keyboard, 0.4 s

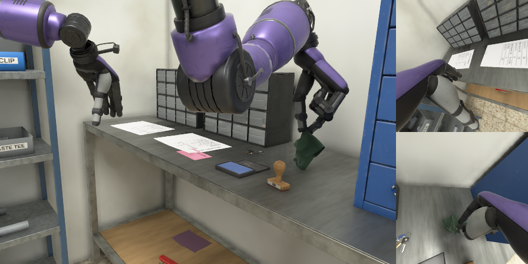R 350 189 946, -24 97 2, 97 24 -8, 0, tips 27 71 216, 29 96 218, 12 79 110, -17 75 98, -39 74 89. L -348 198 1161, 0 100 0, -11 0 -99, 168, tips 26 19 216, 37 -182 218, 7 -183 219, -22 -184 213, -49 -181 180. Camera 1207, 0 22 98, 100 -1 0

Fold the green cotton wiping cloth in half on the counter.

-
